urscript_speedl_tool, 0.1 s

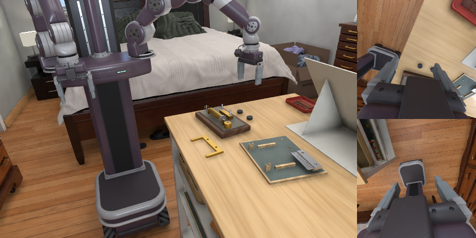R -392 321 867, 0 100 0, -95 0 -32, 94. L 286 371 1078, 0 100 0, 51 0 -86, 93. Base. Camera 505, -3 45 89, 100 7 0

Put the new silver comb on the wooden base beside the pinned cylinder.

speedl(in_tool([0.003, 0.003, 0.001, 0.00, 0.00, 0.00]), a=5) # right
rq_move(0) # right
speedl(in_tool([0.000, 0.000, 0.000, 0.00, 0.00, 0.00]), a=5) # left
rq_move(2) # left
set_base([0.025, -0.091, 0.07])
